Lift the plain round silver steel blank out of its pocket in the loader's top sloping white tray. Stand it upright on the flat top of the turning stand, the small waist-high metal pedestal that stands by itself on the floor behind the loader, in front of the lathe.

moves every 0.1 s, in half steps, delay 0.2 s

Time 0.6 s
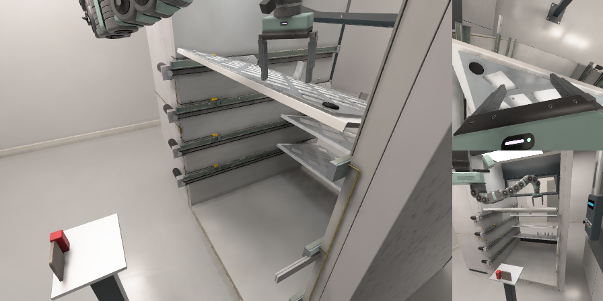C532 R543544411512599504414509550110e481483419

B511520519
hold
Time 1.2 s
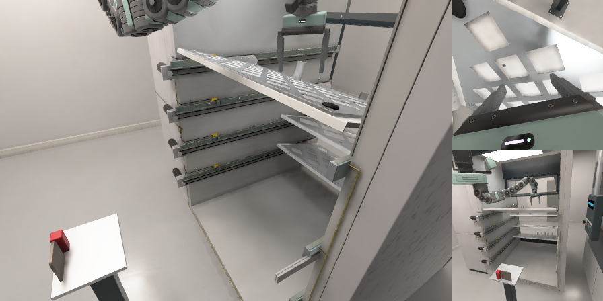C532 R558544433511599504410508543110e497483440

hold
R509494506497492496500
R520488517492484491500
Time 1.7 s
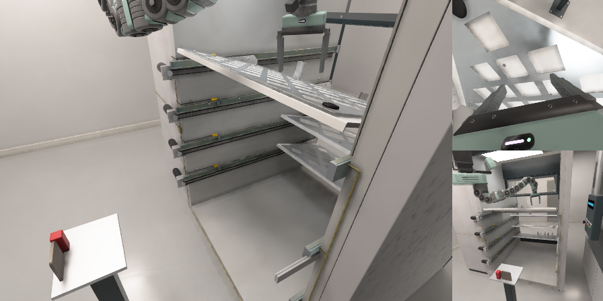C532 R558543434512599504409510541110e497483440

R543480545482462481500
R546478550480460481500
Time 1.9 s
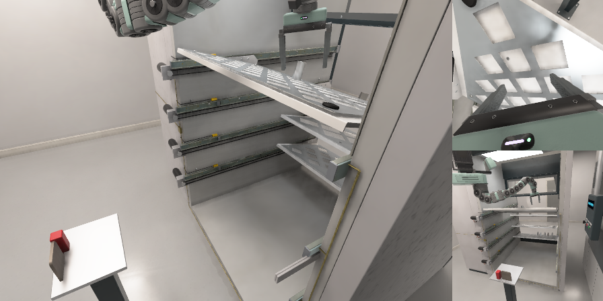C532 R561541437517599501407516532110e497483443

R549476556480458481500
R548476558481458483500
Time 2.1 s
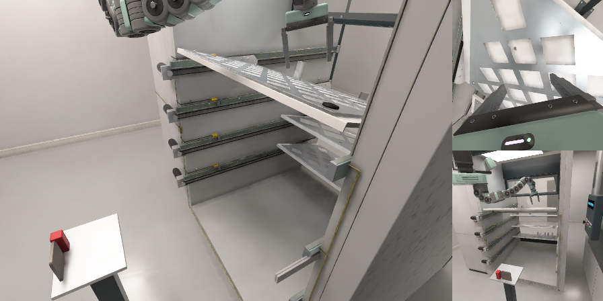C532 R566539441524597497405524518110e497484446

R545480563481456483500
R542480567479456484500
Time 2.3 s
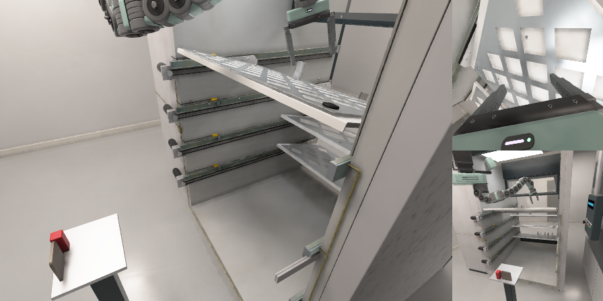C532 R571537447531595494405531501110e497484451

R538484572479456486500
R539484576479456488500
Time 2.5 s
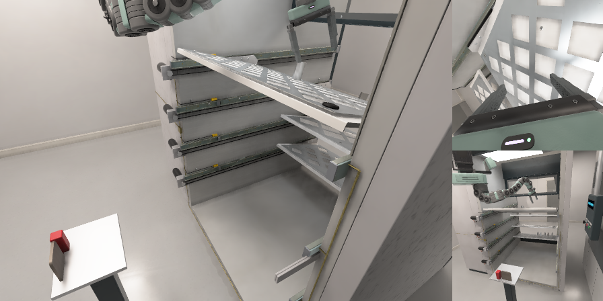C532 R576535454537593493408536483110e497484455

R534490579480456490500
R531494586480454492500
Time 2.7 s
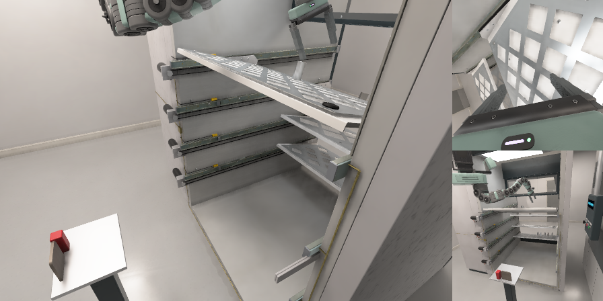C532 R580533462543590492414538465110e496484460

R527496588480454494500
R522500594481454496500
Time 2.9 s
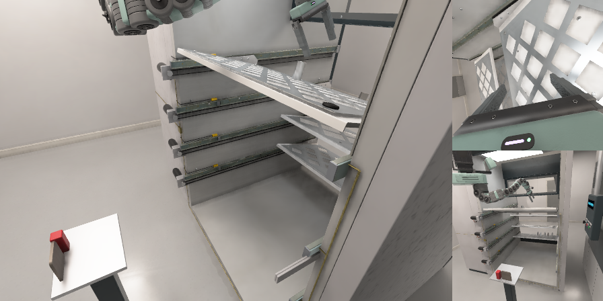C532 R583531470548588493423538449110e497483464

R519504596481454496500
R515506601479454498500
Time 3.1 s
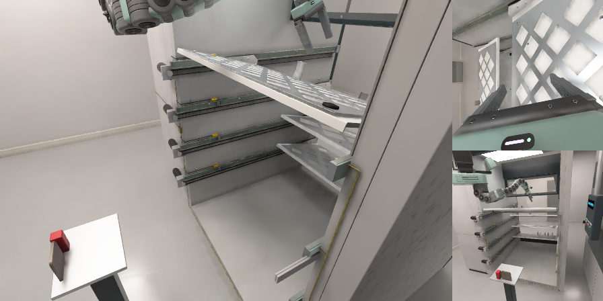C532 R586531480551586495434535434110e498483469

R510512602480454502500
R506514605482454501500
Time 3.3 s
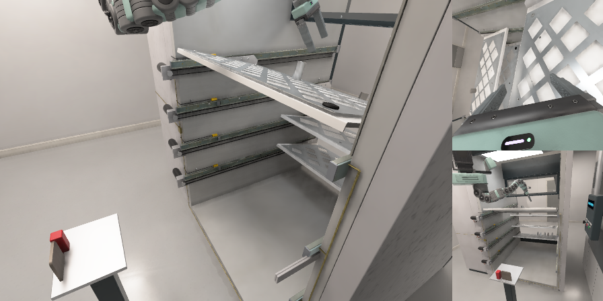C532 R588531490553585497447531421110e499483475

R502518606482454503500
R496520607483454507500
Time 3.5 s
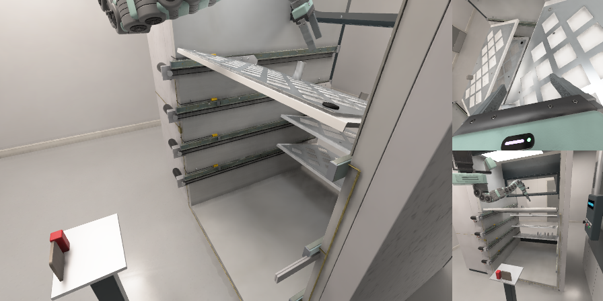C532 R589533501553585500461524411110e500482481

R491526610483454509500
R485536611483454509500
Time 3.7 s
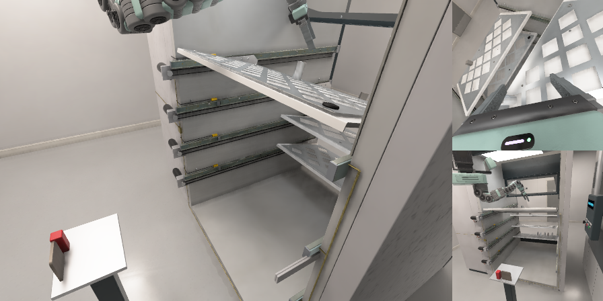C532 R589535512552586503477517404110e502482487

R483540603483458509500
R483542593483464507500
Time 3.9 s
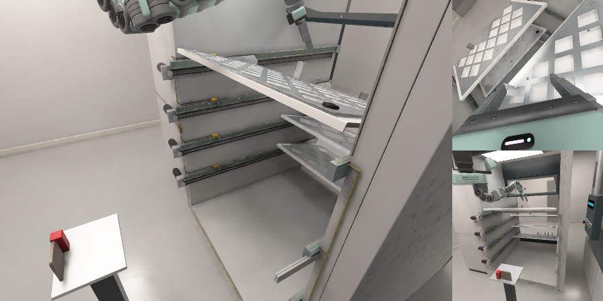C532 R588537523548588506494511401110e504482494

R488540574485470505500
R490536555489476504500
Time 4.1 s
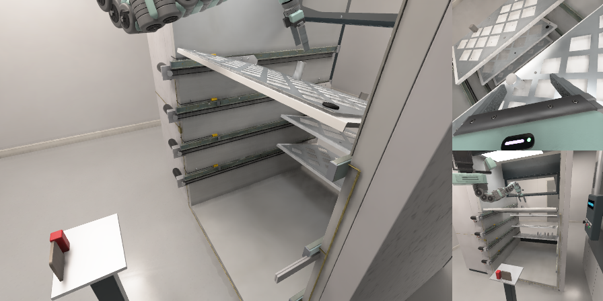C532 R586542535544590508510504401110e506482502

R493526538490484502500
R497520525494490501500
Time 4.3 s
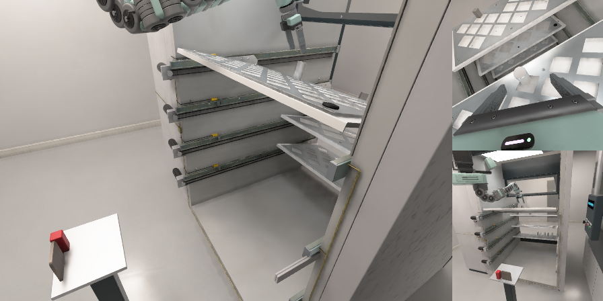C532 R584546543541591508521499402110e507483509

R498512511496496501500
Re506578509
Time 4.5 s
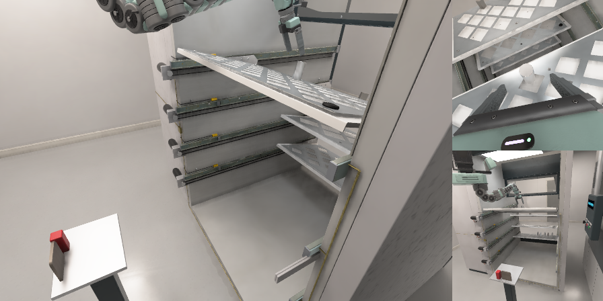C532 R584549548539592507528496404110e508484513

R500500500
Re507580505
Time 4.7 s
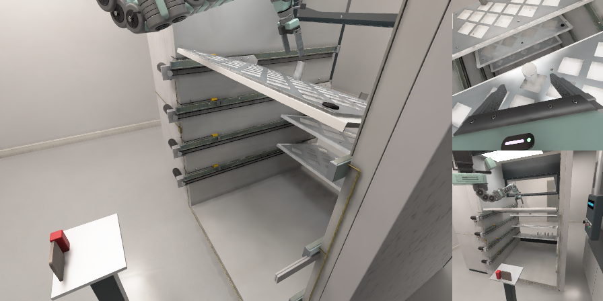C532 R583551549539592507530494405110e508484515

hold
hold
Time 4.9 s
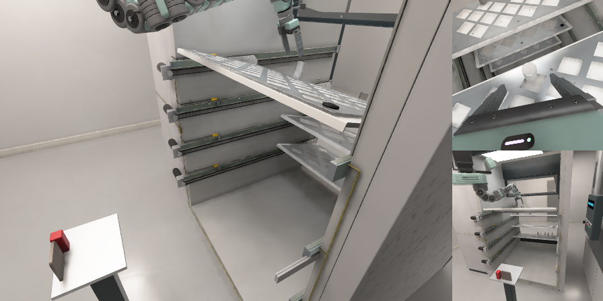C532 R583551549539592506529494405110e508484515

R514522497500500500460e512538500
R529546494500500500460e523568502
R538568495502500500460
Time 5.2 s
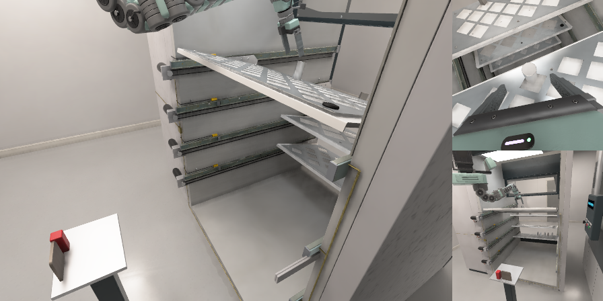C532 R583551549539592506529494405110e508484515

R544572496
R538570497
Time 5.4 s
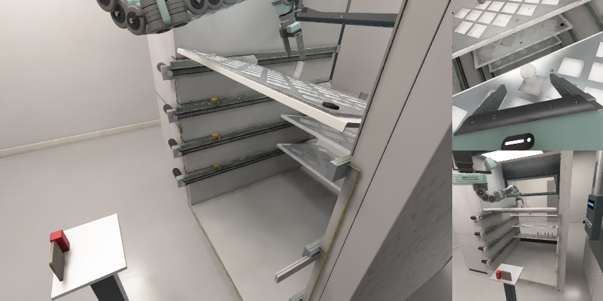C532 R586556548538592506530494405110e511491516

R529560501499502496461
R519540502e509550513
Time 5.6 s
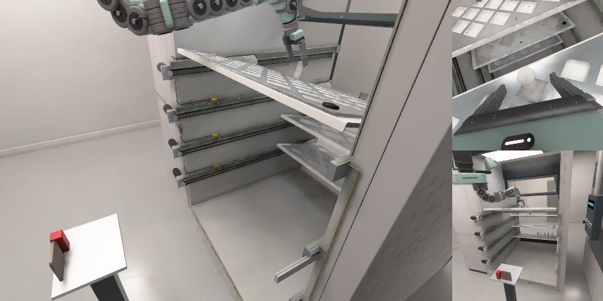C532 R591563548538592507530495405105e514495517

R513522504e504542509
R509510502500500498500
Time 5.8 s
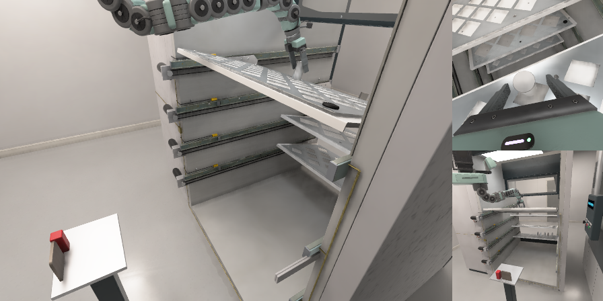C532 R594570548538592507529495404087e516498519

hold
hold
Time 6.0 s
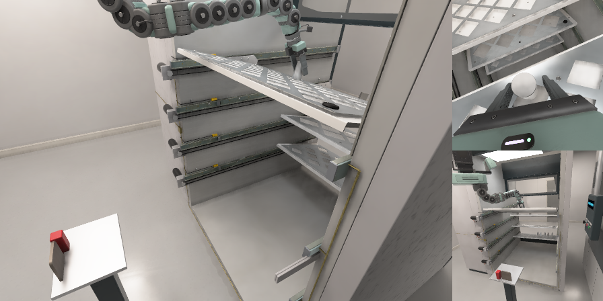C532 R595573548539592507529495404069e517503520

R502498498500500498460
R500498500500500500460
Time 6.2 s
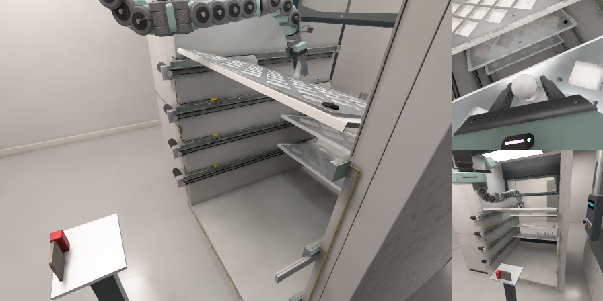C532 R595574549539592506529495404066e517503521

R500500500500500500460
R500500502
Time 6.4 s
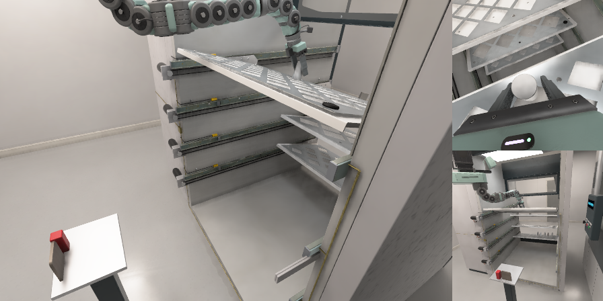C532 R595573548539592506529494404066e517503520

R500500500500500500460
R500500502500500500460
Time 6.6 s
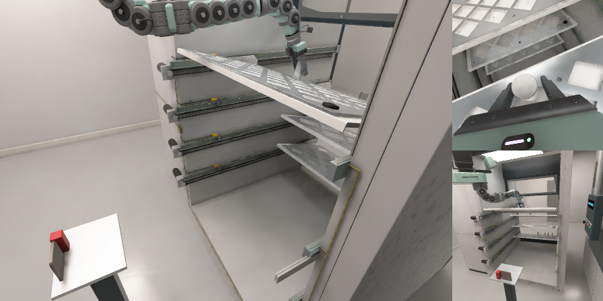C532 R595573548539592506529494404063e517503521

R500500498500500500460
R500500498500500500490
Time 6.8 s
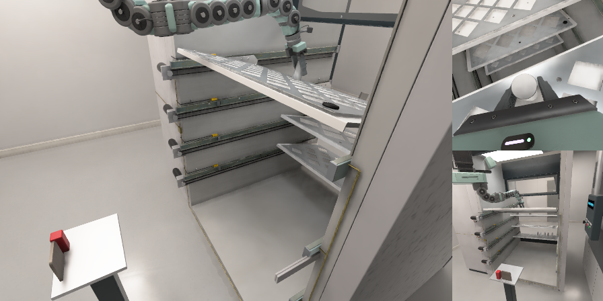C532 R595574549539592506529494404046e517503521

R500498498500500500490
R502492500500500500490
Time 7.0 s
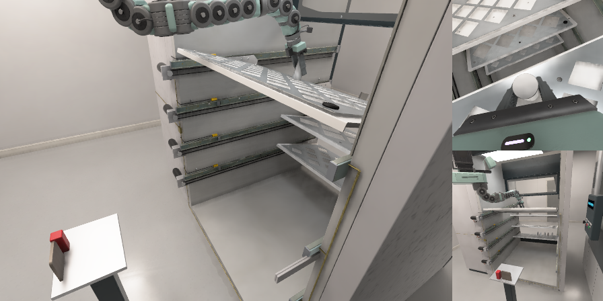C532 R595573549539592506529494404045e517503521

R502482502
R503466504e501500504
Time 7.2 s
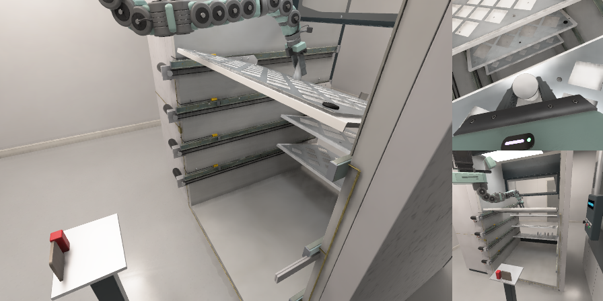C532 R595573548539592507529495404045e517503520

R500460502
R500464498
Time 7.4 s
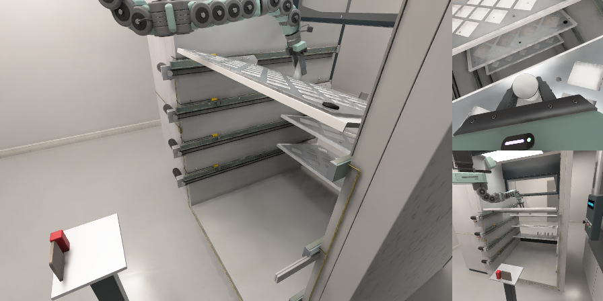C532 R595572548539592507529495404045e517502520

R504468497
hold
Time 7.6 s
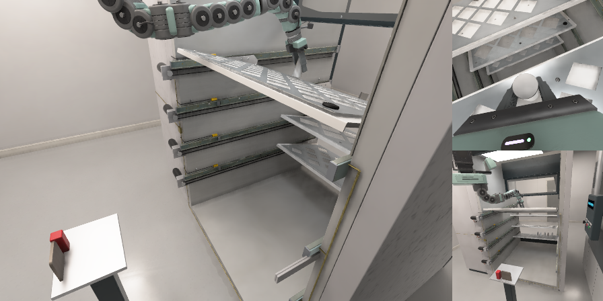C532 R595569549539592507529495404045e517503521

hold
Re499514506
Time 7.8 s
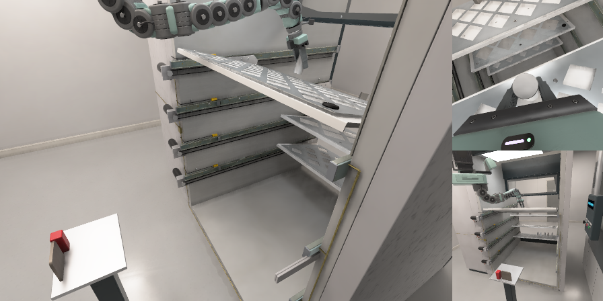C532 R596565548539592507529495404045e517500521

hold
hold
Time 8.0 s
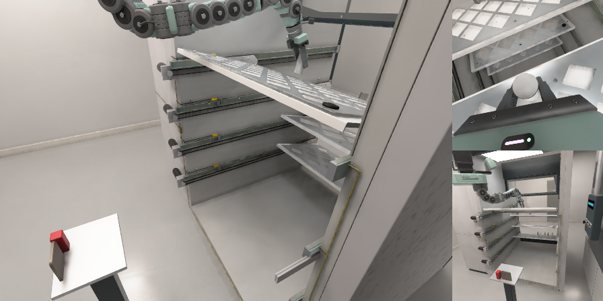C532 R595565548539592507529495404045e517500521

hold
hold
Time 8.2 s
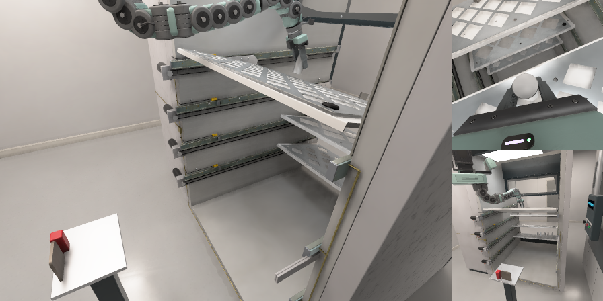C532 R595566549539592507529495404045e517502521

R502492500
hold
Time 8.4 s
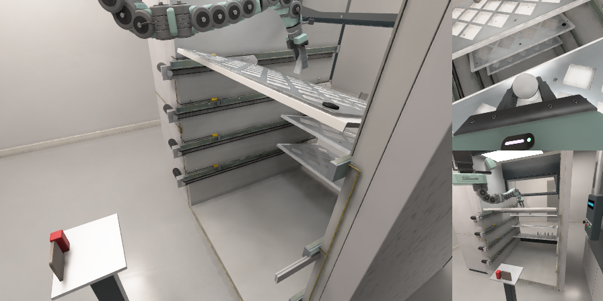C532 R595565548539592506529494404045e517502521

hold
R502496500
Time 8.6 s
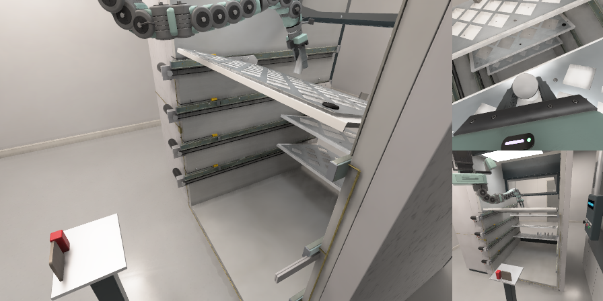C532 R595565549539592507529494404045e517502521

hold
hold
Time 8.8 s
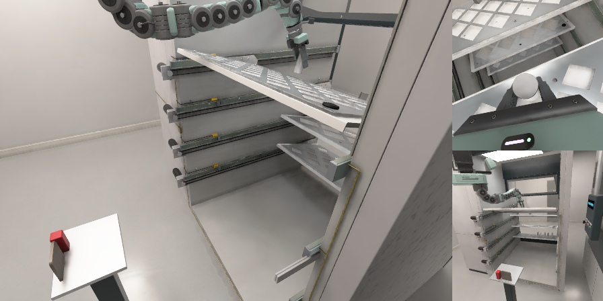C532 R595565548539592507529495404045e517502521

R502484477501502496500
R505470452504506491500
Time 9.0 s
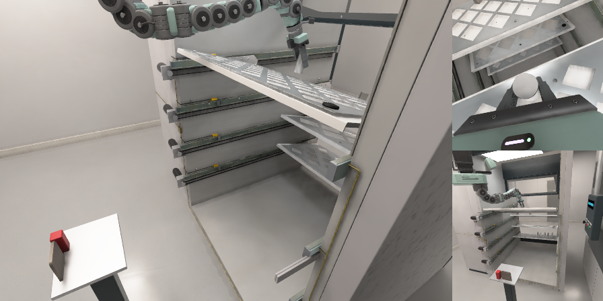C532 R596564548539592507529495404045e517501521

R505462422506512491500
R501458400506514491500
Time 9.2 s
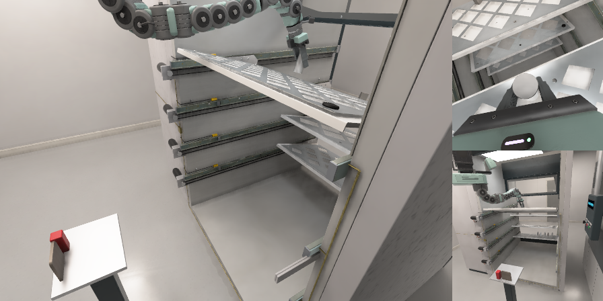C532 R596563547540591507528494404045e516502520

R501452380504518491500
R497456370503520493500e486498425
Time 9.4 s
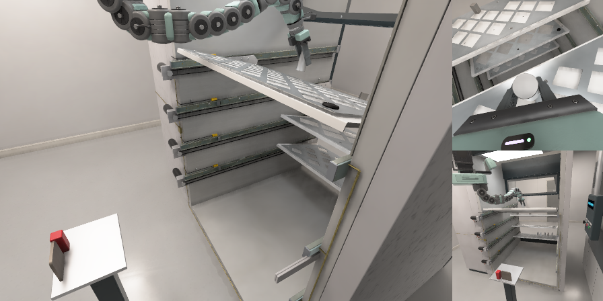C532 R596559539544590507524496403045e515506514

R495454367503520495500e484472405
R489454360504520497500e480460394
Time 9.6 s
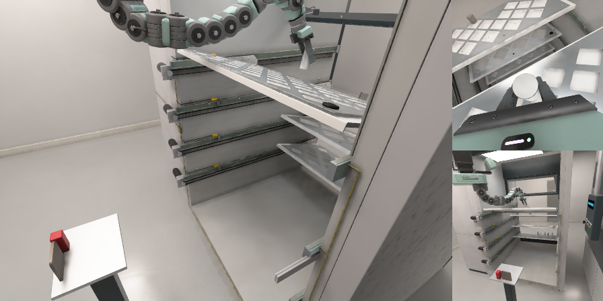C532 R597554527548588506518497402045e513509508

R486456362504520497500e476460397
R480458363502520500500e478464406
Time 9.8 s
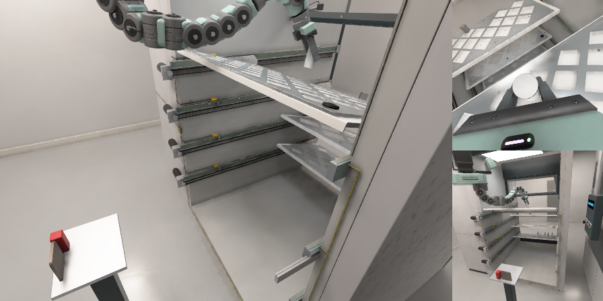C532 R597549513550586503511498401045e511507499

R472462367502520500500e475480421
R467462370502522500500e476486429
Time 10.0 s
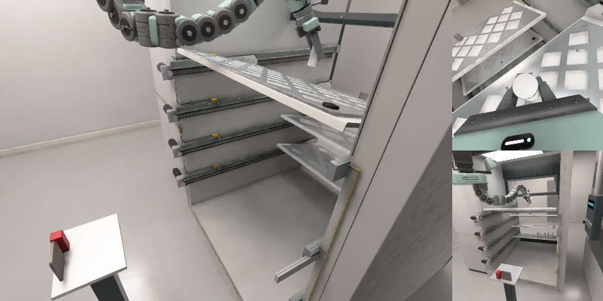C532 R596544498552586501503499400045e509503488

R465462372500522500500e475474425
R467460370500522500500e473466422
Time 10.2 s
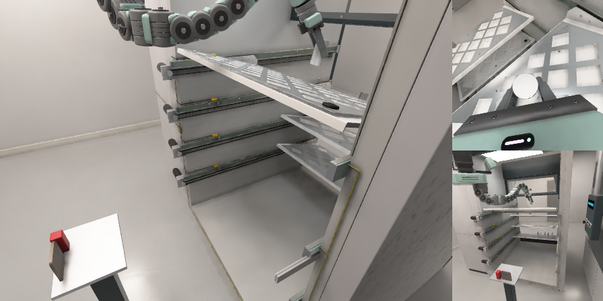C532 R593540484552586497496500400045e506501479

R464460366500522500500e469460414
R464462366500520500500
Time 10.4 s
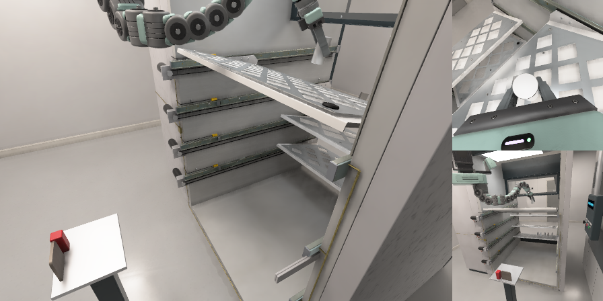C532 R589537470551586494488500401045e503498471

R460468369500520500500
R457472374500522498500e462474428
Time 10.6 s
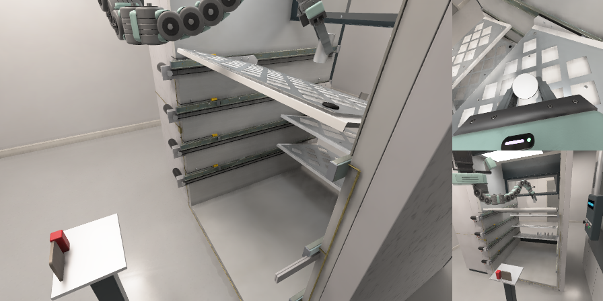C532 R586533456551585489480500402045e500494462

R449476371498522498500
R440474369498522498500
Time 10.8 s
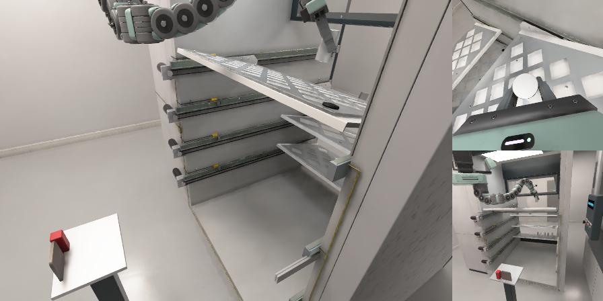C532 R582529442550585486473500404045e498493455

R439480375500522500500
R437484372498522500500
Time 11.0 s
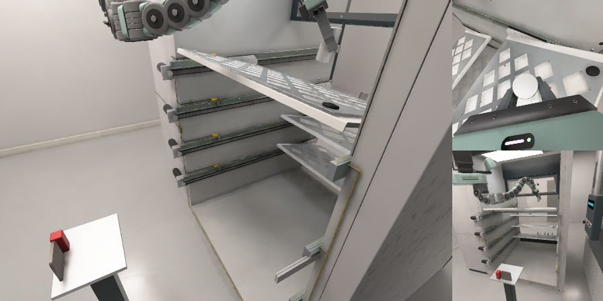C532 R577527427549585481464499407045e493490447

R433492376496522501500
R424500378496522501500
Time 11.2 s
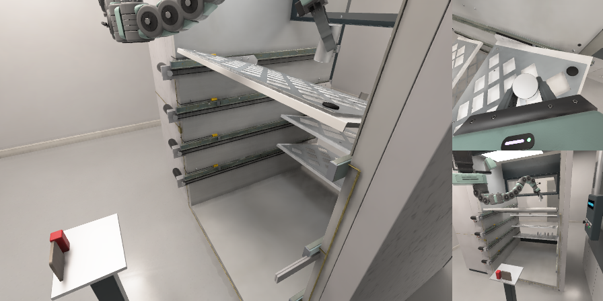C532 R570525414548585477457500410045e490490440

R417506386498522500500
R412514391498522500500
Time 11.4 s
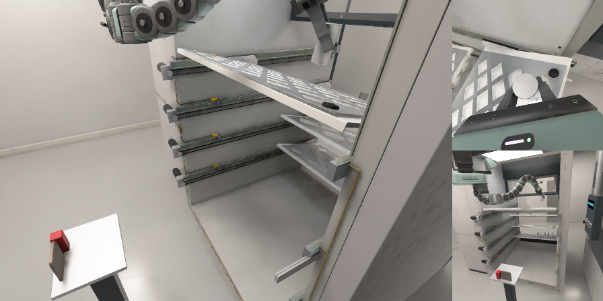C532 R564524400546585472450499413045e486490434

R406526402500522500500
R401536409500520502500
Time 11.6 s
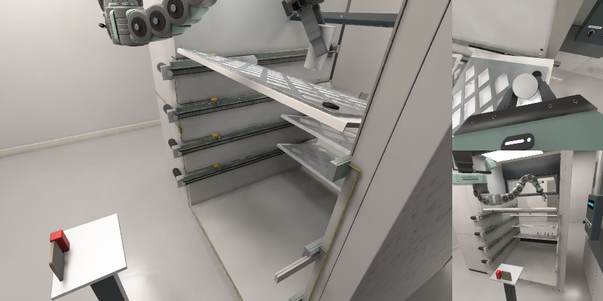C532 R555524388544584468443498418045e482493429

R399546422500520502500e455546478
R401556431501520504500e457550490
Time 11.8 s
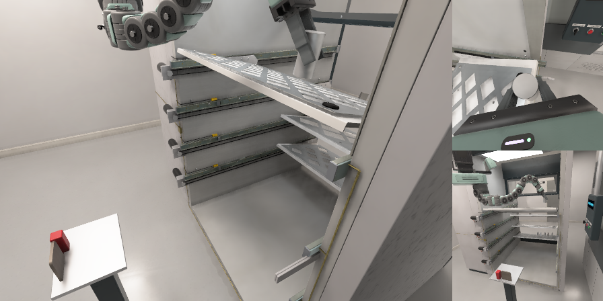C532 R545527377541584465437498422045e478497425

R401568442503518504500
R401578450502516502500
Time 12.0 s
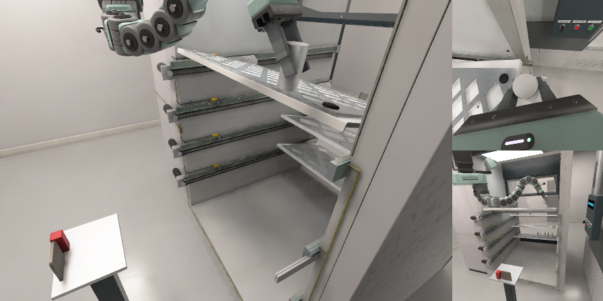C532 R534532368538584462431498427045e473502422

R400584458502516502500
R402594466505516503500
